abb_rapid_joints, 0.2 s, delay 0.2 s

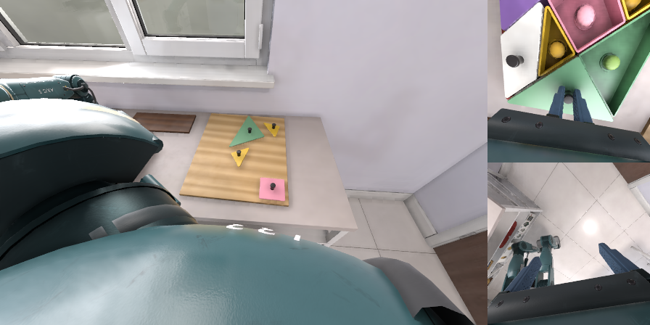R joints 50 91 -20 125 -71 114 -142, 287 -385 310, 0 0 -100, 0 -100 0, 110. L joints 83 109 -108 65 -77 69 -19, 146 748 67, -1 0 -100, -46 89 1, 17. Torso joints 341. Base. Head 40 50. Camera 88 50 525, 49 41 -77, 64 -77 0
T_ROB_R: MoveAbsJ [50.3,91.1,-20.1,125.0,-70.9,113.9,-141.6], vmax, fine, tool0;
T_ROB_R: g_MoveTo 110.0;
T_ROB_L: MoveAbsJ [82.5,108.6,-107.9,64.8,-76.9,68.6,-19.2], vmax, fine, tool0;
T_ROB_L: g_MoveTo 16.6;
Set_torso [341.4];
Set_base [0.0,0.0,0.0];
Set_head [39.9,50.0];

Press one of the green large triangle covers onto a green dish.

T_ROB_R: MoveAbsJ [50.2,91.2,-20.2,125.0,-70.9,113.7,-141.7], vmax, fine, tool0;
T_ROB_L: MoveAbsJ [82.6,108.0,-109.4,64.3,-76.1,67.4,-19.4], vmax, fine, tool0;
T_ROB_L: g_MoveTo 0.4;
Set_base [-0.1,0.1,0.0];
